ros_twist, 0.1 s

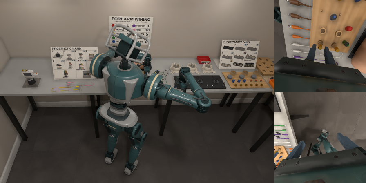R 290 -343 1023, 0 0 -100, -71 -70 0, 110. L 500 34 869, 0 0 -100, 86 51 0, 28. Base. Camera -883 -509 2120, 65 29 -71, 46 -88 6

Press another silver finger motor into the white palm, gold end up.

right_twist: {linear: {x: 0.000, y: 0.000, z: 0.000}, angular: {x: 0.00, y: 0.00, z: 0.00}}
right_gripper: {position: 0.110}
left_twist: {linear: {x: 0.002, y: -0.003, z: -0.022}, angular: {x: 0.00, y: 0.00, z: 0.00}}
left_gripper: {position: 0.028}
cmd_vel: {linear: {x: 0.000, y: 0.000}, angular: {z: 0.00}}
